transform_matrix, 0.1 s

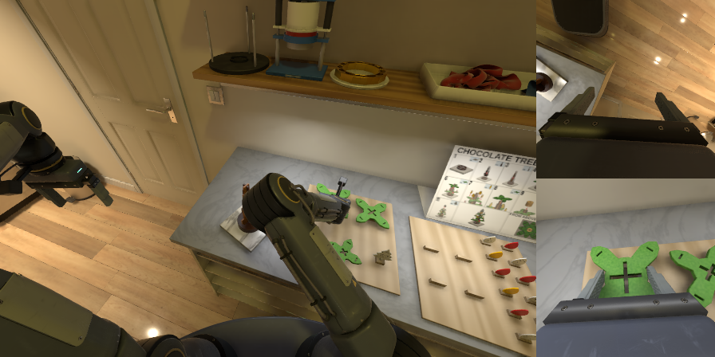R 590 -277 921, 72 -27 -64, -35 -94 0, 77. L 400 463 1164, 0 0 -100, 0 100 0, 110. Base. Camera 54 -1 1585, 70 -2 -71, -3 -100 0
right matrix: 0.600 -0.352 0.719 0.590 -0.228 -0.936 -0.268 -0.277 0.767 -0.004 -0.642 0.921; gripper: 0.077
left matrix: -1.000 0.000 -0.002 0.400 0.000 1.000 0.000 0.463 0.002 0.000 -1.000 1.164; gripper: 0.110
base: 0.000 0.000 0.000

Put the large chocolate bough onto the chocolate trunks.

right matrix: 0.597 -0.352 0.721 0.589 -0.229 -0.936 -0.267 -0.276 0.769 -0.006 -0.640 0.930; gripper: 0.071
left matrix: -1.000 0.000 -0.002 0.400 0.000 1.000 -0.001 0.463 0.002 -0.001 -1.000 1.164
